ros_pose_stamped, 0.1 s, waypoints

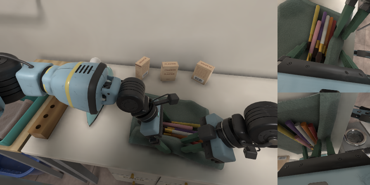R 375 -110 858, 1 57 -82, -100 0 -1, 17. L 415 -52 841, -3 -56 -83, -100 0 4, 108. Base. Head 9 49. Camera 202 12 1278, 65 10 -75, 15 -99 0
right_pose: {position: {x: 0.3751, y: -0.1097, z: 0.8584}, orientation: {x: -0.675, y: 0.676, z: 0.207, w: 0.212}}
right_gripper: {position: 0.0168}
left_pose: {position: {x: 0.4148, y: -0.0520, z: 0.8406}, orientation: {x: 0.679, y: -0.673, z: 0.194, w: 0.220}}
left_gripper: {position: 0.1083}
base: {forward: 0.0000, left: 0.0000, turn_left: 0.000}
head: {pan: 0.151, tilt: 0.849}

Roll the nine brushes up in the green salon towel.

right_pose: {position: {x: 0.3741, y: -0.1093, z: 0.8579}, orientation: {x: -0.677, y: 0.674, z: 0.204, w: 0.214}}
right_gripper: {position: 0.0214}
left_pose: {position: {x: 0.4148, y: -0.0522, z: 0.8400}, orientation: {x: 0.679, y: -0.673, z: 0.194, w: 0.219}}
base: {forward: 0.0000, left: 0.0004, turn_left: 0.000}
head: {pan: 0.154, tilt: 0.849}
